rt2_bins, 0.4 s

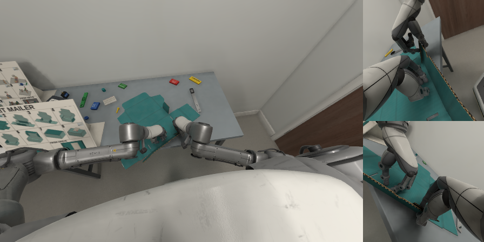R 451 -74 49, 19 9 -98, 88 43 21, 5, tips 14 24 132, 22 44 117, 7 47 75, -11 44 66. L 427 37 17, 0 1 -100, -44 90 1, 13, tips 16 -34 133, 24 -62 134, 6 -65 134, -12 -67 131. Base. Head -13 58. Camera 118 -16 683, 52 -12 -85, -23 -97 0

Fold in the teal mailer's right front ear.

0 128 128 128 128 128 128 255 131 136 121 128 129 129 128 128 126 128 129 126 128 128 128 128 128 128 255 129 123 127 128 131 128 128 129 128 128 128 128 128 128 128 128 128
